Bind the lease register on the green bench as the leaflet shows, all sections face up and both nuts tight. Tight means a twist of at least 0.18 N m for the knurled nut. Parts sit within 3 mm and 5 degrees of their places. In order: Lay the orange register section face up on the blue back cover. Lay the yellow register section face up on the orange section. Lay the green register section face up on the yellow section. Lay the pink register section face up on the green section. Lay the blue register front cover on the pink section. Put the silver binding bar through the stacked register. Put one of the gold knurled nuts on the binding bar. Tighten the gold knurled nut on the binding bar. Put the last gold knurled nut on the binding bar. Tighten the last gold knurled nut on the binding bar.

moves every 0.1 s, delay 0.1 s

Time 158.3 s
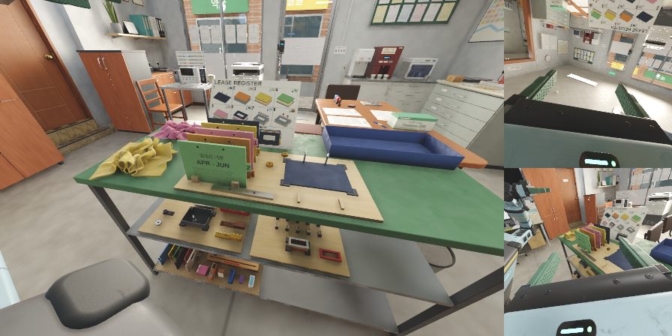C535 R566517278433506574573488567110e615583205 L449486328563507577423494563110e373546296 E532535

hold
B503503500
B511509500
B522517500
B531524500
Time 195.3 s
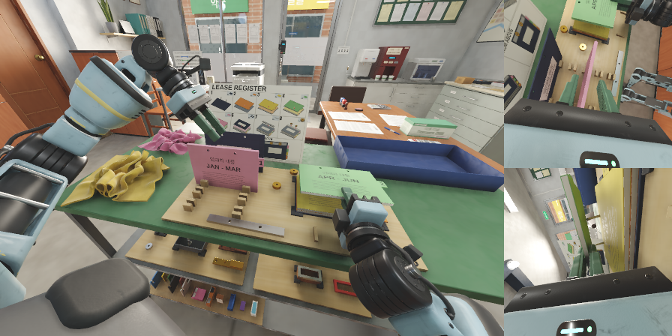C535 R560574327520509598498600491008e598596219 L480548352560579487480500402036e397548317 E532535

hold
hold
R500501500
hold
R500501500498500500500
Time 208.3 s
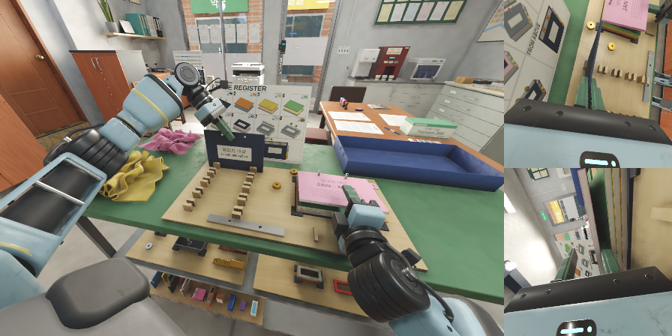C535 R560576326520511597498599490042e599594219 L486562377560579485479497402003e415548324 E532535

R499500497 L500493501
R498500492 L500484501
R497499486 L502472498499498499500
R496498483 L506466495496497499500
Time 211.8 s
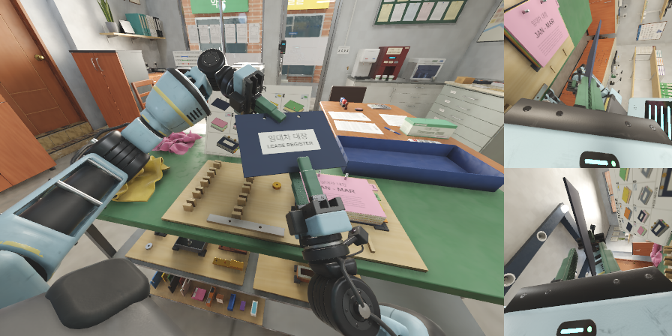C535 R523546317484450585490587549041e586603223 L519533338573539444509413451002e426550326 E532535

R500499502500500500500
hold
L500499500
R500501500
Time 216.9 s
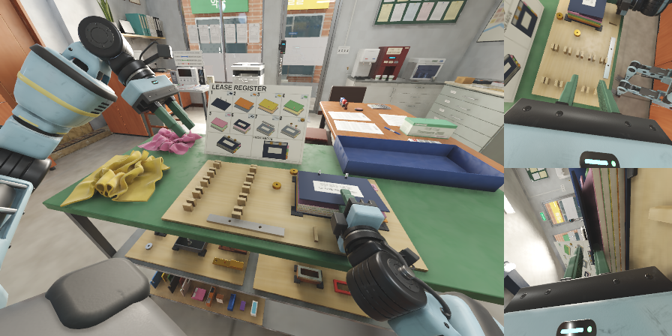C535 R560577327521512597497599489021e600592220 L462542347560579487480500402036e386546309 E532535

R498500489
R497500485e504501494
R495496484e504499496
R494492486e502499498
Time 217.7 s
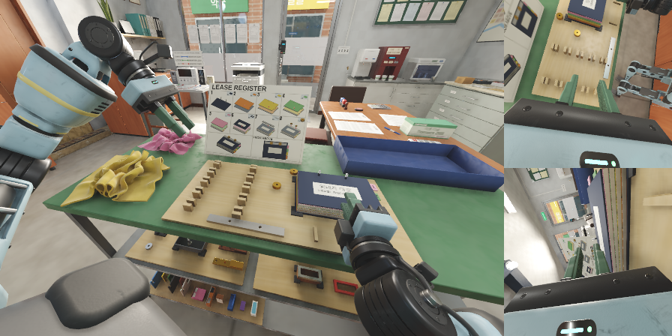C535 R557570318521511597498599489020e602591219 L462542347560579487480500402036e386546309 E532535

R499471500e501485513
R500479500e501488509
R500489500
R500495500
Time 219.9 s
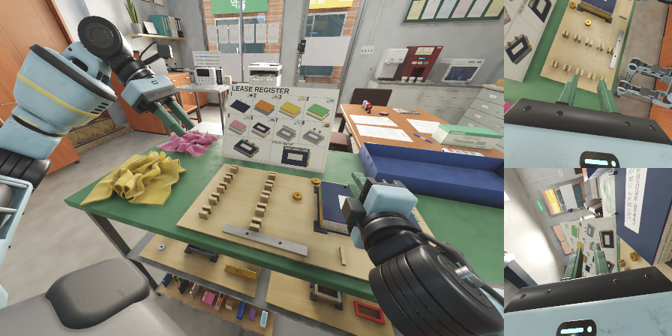C535 R556557318521512597497599489020e602584225 L462542346560579487480500402036e386546309 E532535

B508507515
B507507515
B507507514
B507507514
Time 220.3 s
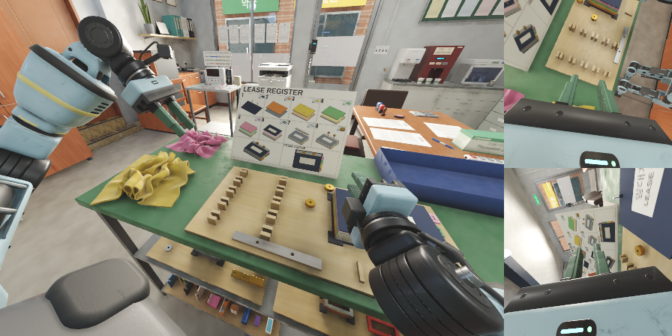C535 R556557318521512597497599489020e602584226 L462542346560579487480500402036e385546309 E532535

B507507514
B506507513
B506506511
B505505510
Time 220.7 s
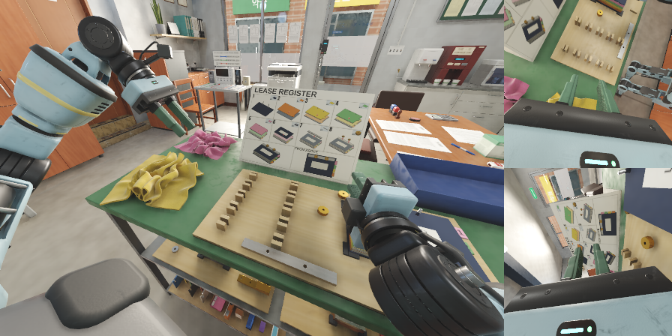C535 R556557318521512597497599489020e602584226 L462542346560579487480500402036e385546309 E532535

B505504509
B504504508
B503503507
B502503506
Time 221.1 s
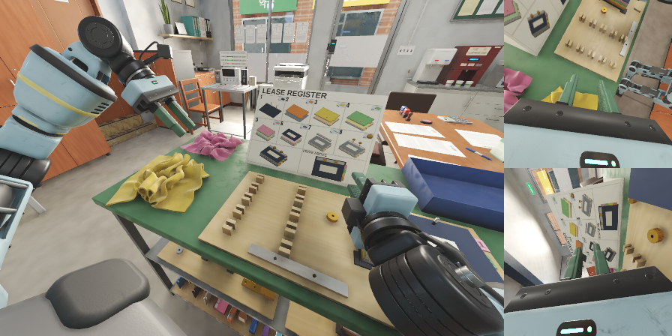C535 R556557318521512597497599489020e602584225 L462542346560579487480500402036e386546309 E532535

B502502504
hold
hold
hold
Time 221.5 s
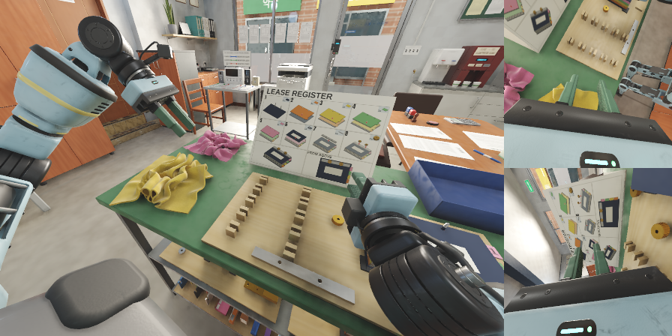C535 R556557318521512597497599489020e603584225 L462543346560579487480500402036e386546309 E532535

hold
hold
hold
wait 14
R497498497502497498504
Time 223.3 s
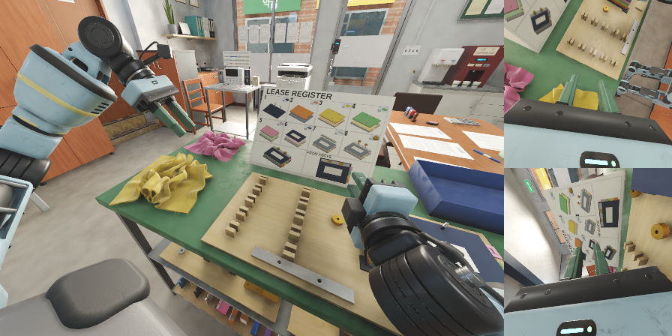C535 R556557318521512597497599489020e602584225 L462542346560579487480500402036e386546309 E532535

R493496493505493496500
R489493487508487494500
R485490483512483491504
R483488479514480488500
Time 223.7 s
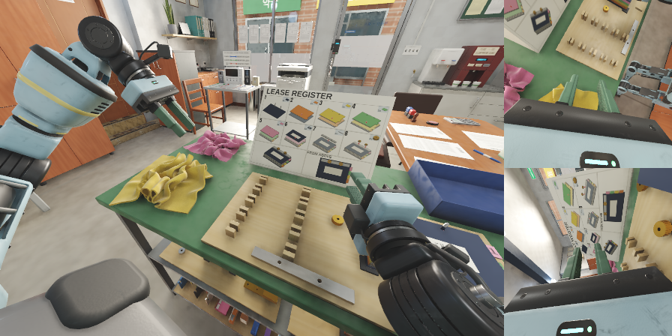C535 R554556315514506599502600494024e606584220 L462542346560579487480500402036e386546309 E532535

R482488478514479487503
R483489478515480486500
R483490479515480485504
R485491480514480484500
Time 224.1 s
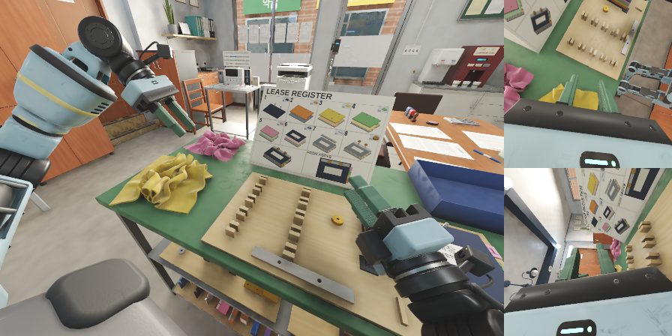C535 R546550305481484597521596520031e614584207 L462542346560579487480500402036e386547309 E532535

R488492481513481483503
R491494483512482482500
R494496486511482481503
R497499488509482479500
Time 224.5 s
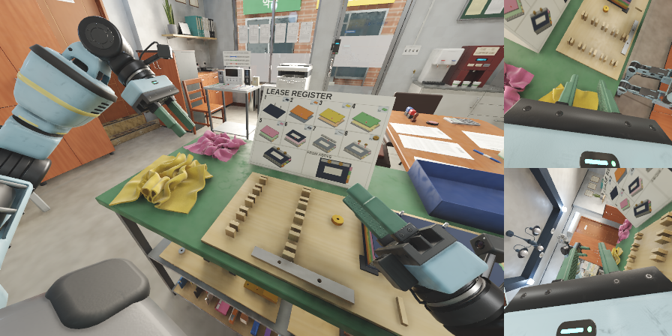C535 R540547297449475583534582546038e620578197 L462542346560579487480500402036e386546309 E532535

R500501490507483478504
R502504493506484477500
R504508495504484476500
R506511496502485475500
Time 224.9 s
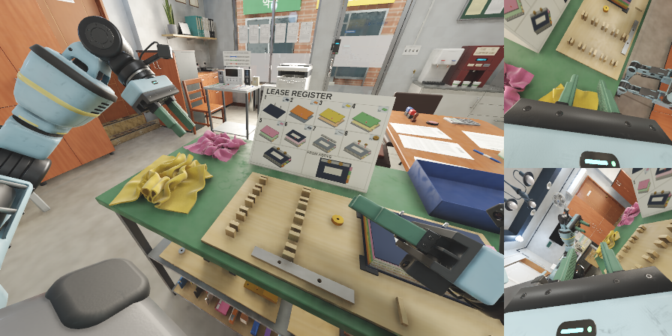C535 R539547293427485567543565562045e625565194 L462542346560579487480500402036e386546309 E532535

R507513496500486475500
R506516495499488474500
R504518494500489474500
R501520492500489473500
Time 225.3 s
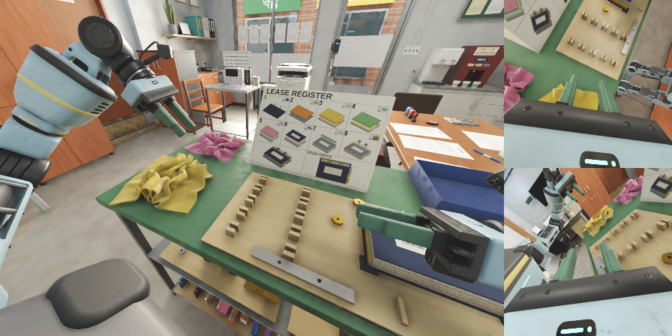C535 R542554291414518547550543575045e626550197 L462542346560579487480500402036e386546309 E532535

R498522489500490473500
R495523486500491473500
R492523483501492472500
R489522481501493473500
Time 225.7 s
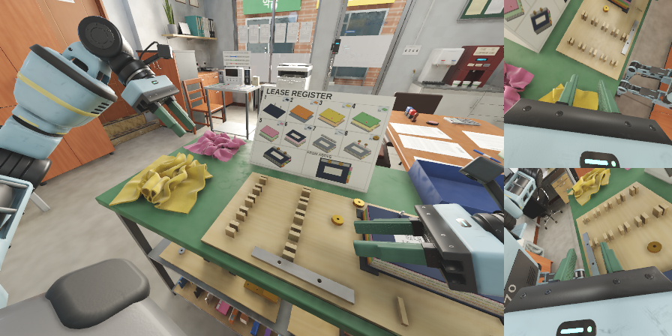C535 R542563286422552535552522583045e625537201 L462542346560579487480500402036e386546309 E532535

R489520481501495476500
R491516485501496481500
R494510489500497487500
R497505494
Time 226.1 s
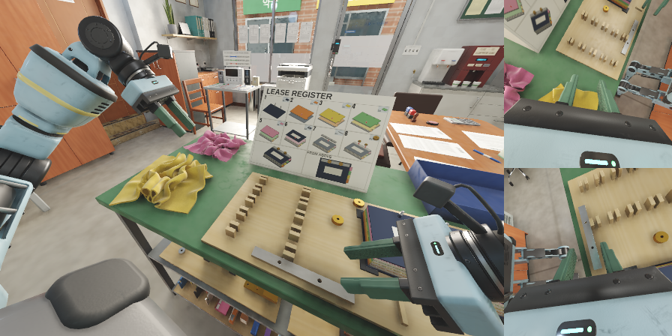C535 R537572279442576531549502587045e621524205 L462542346560579487480500402036e386547309 E532535

hold
R500500500500500500500
hold
B500501501
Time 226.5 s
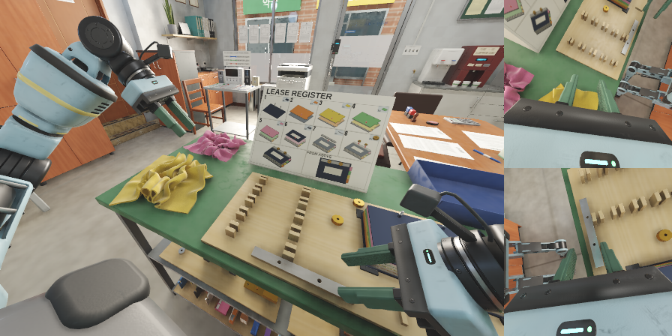C535 R536573277446579530548500588045e620522206 L462542346560579487480500402036e386546309 E532535

B502505507
B505512516
B507517523
B507516521
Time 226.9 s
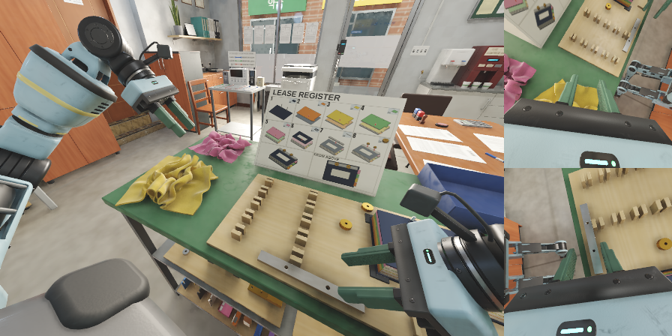C535 R536573277446579530548500588045e620522204 L462542346560579488480500402036e387547309 E532535

B504509512
hold
hold
hold
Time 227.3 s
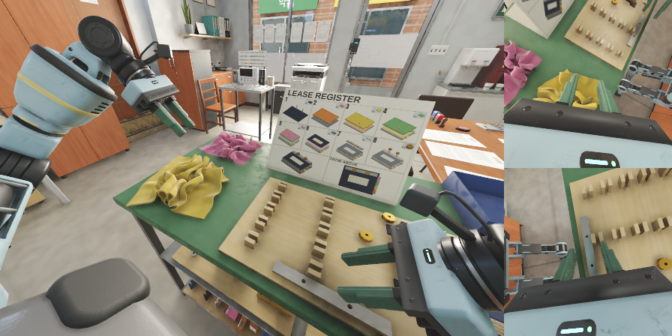C535 R536573277446579530548500588045e620522206 L462542346560579487480500402036e385546309 E532535

hold
hold
hold
E499500
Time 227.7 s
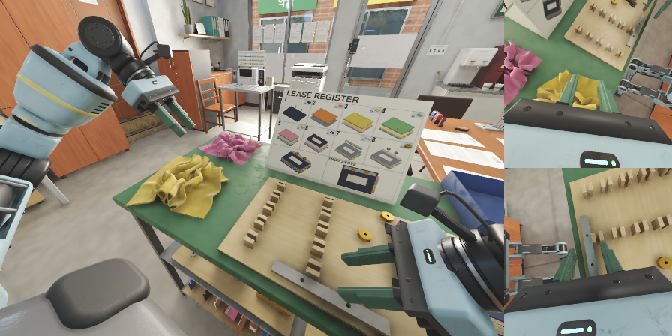C535 R537573277446579530548500588045e620522206 L462543346560579487480500402036e386546309 E532535

E486503
E459510
E425518
E398525
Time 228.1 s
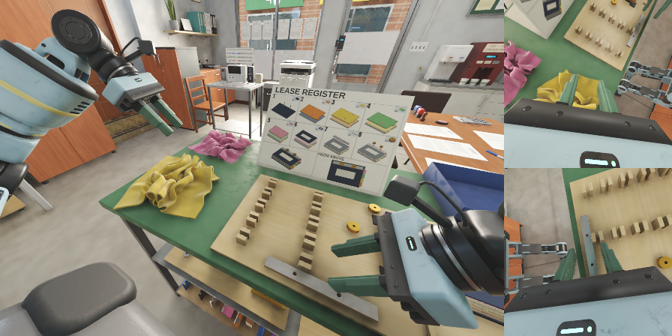C536 R531572281443579524540500592045e621521217 L450542342561579493489500401036e378546298 E526536

E386527
E394525
E419519
hold
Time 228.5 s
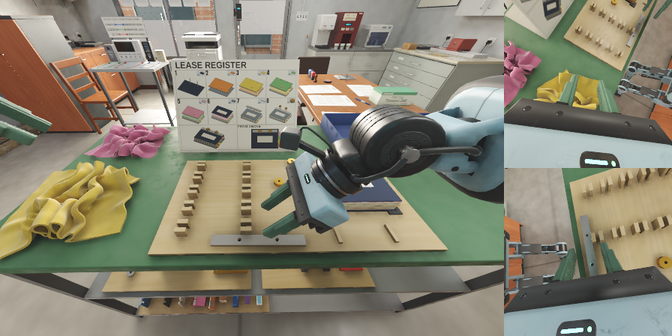C543 R503570290438579496494500600045e612519273 L403539309558579521534500406036e359543237 E500543

hold
hold
hold
hold
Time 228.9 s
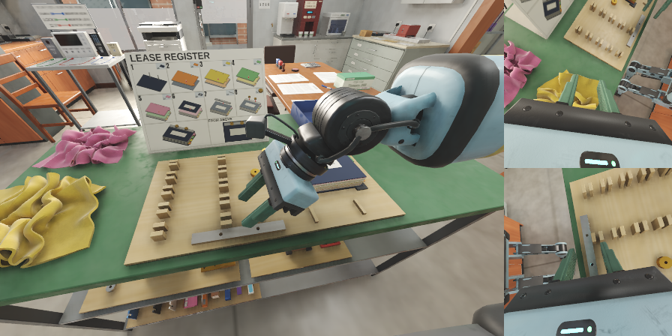C544 R496569290439579490483500599045e606518285 L395539298555579527545500411036e358543221 E493544

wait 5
R499506499
R498514499
R498524498
R497530497500501500500
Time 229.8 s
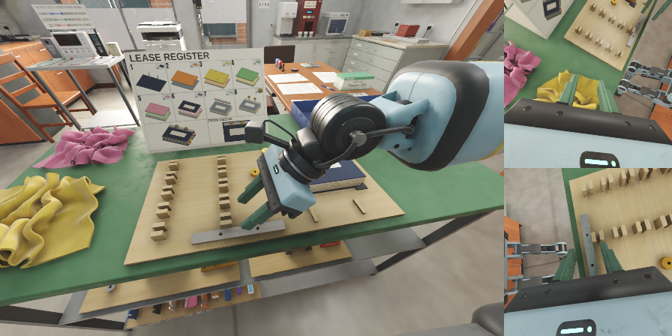C544 R496572290439579489483500599045e605519286 L395539298555579527545500411036e358543221 E493544

R497530497
R498526498e494507505
R499518499
R500510499
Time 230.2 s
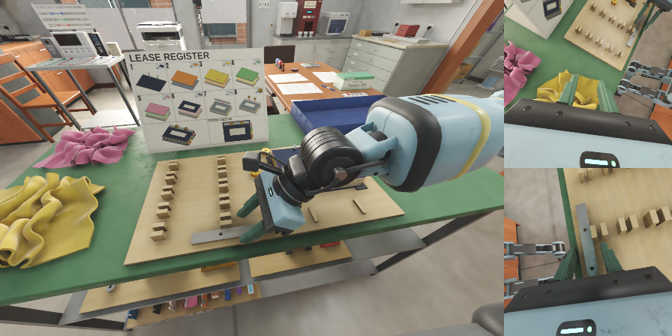C544 R495584289439579490484500599045e603523289 L395539298555579527545500411036e358543221 E493544

R500505500
hold
hold
R500500500500500500460
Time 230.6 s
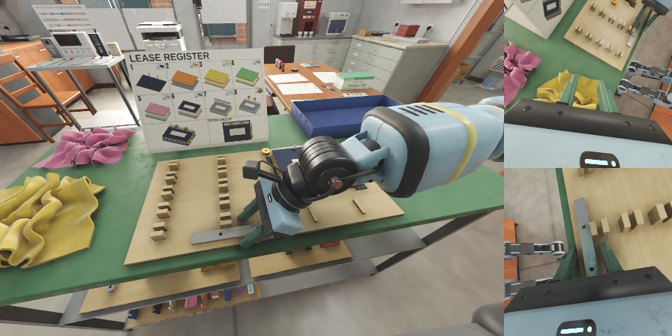C544 R494587289439579490484500599045e603524289 L395539298555579527545500411036e358543221 E493544

R500500500500500500460
R500500500500500500460
R500500500500500500470
hold
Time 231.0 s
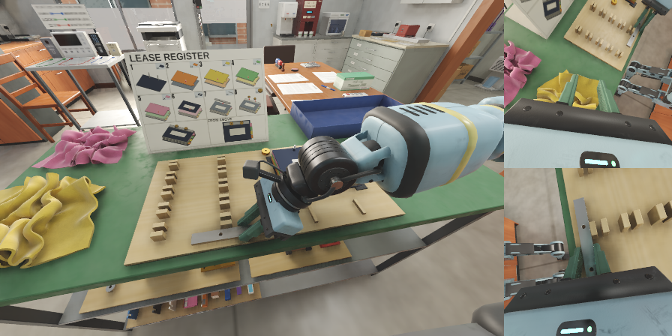C544 R495587289439579490484500599021e603524289 L395539298555579527545500411036e358543221 E493544

hold
R500499500
R500492500
R500483501
R503473504
R507468510
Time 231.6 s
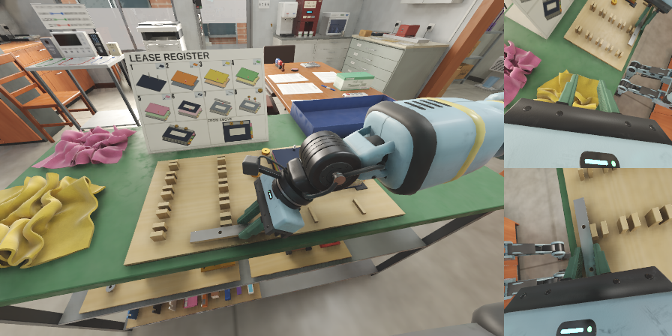C544 R495583289439579490484500599021e603523288 L395539298555579527545500411036e358543221 E493544

R515472521
R523481530
R529489537e519509490
R532494540500499500500e516508491
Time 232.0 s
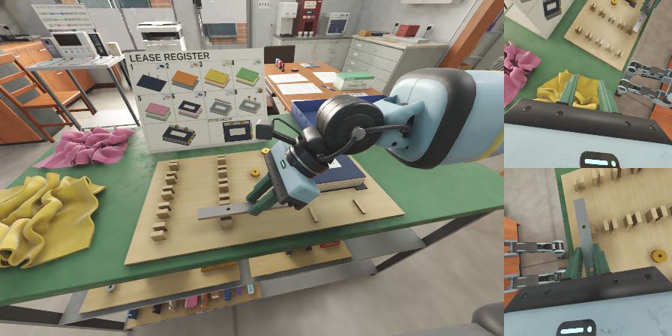C544 R499573295439579490484500599021e610523285 L395539298555579527545500411036e358543221 E493544

R533496542
R532496543
R533496543
R533496543
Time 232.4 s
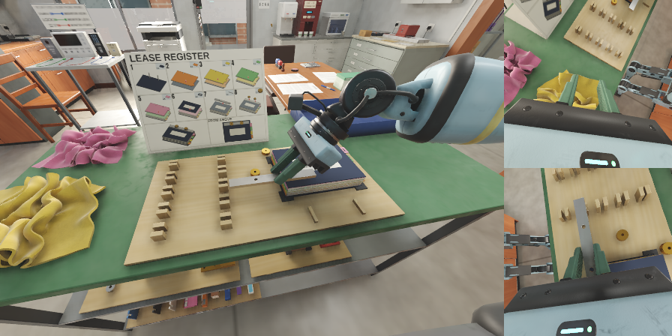C544 R515570315439579489483500599021e615527282 L395539298555579527545500411036e358543221 E493544

R533497542
R532496542e495501504
R532496543500499500500
R531496541
